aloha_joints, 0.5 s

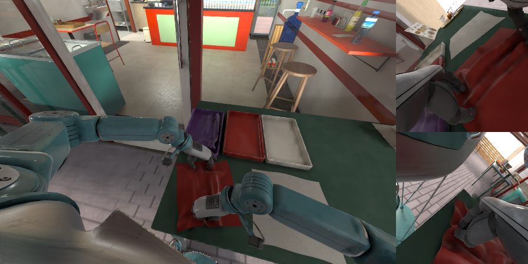R joints 61 16 -88 111 67 -60 -21, 265 75 15, 0 0 -100, -36 93 -1, 0, tips 15 44 122, 17 58 125, 5 55 124. L joints 56 59 -74 116 67 -44 -7, 419 173 17, 0 0 -100, -49 87 0, 43, tips 15 -20 124, 21 -76 125, 4 -80 125. Torso joints 300. Base. Head 28 46. Camera 142 38 537, 61 33 -72, 47 -88 0
[0.985, 1.026, -1.291, 2.021, 1.167, -0.775, -0.119, 0.45, 0.015, -0.020, 0.124, 0.021, -0.076, 0.125, 0.004, -0.080, 0.125, 1.064, 0.279, -1.528, 1.942, 1.164, -1.052, -0.366, 0.00, 0.015, 0.044, 0.122, 0.017, 0.058, 0.125, 0.005, 0.055, 0.124, 0.300, 0.000, 0.000, 0.000, 0.489, 0.804]

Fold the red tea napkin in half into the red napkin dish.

[0.971, 1.034, -1.294, 2.013, 1.168, -0.757, -0.136, 0.39, 0.016, -0.026, 0.123, 0.021, -0.070, 0.125, 0.004, -0.076, 0.125, 1.063, 0.277, -1.529, 1.938, 1.163, -1.050, -0.369, 0.00, 0.019, 0.066, 0.111, 0.020, 0.038, 0.116, 0.005, 0.046, 0.120, 0.300, 0.000, 0.000, 0.000, 0.490, 0.804]
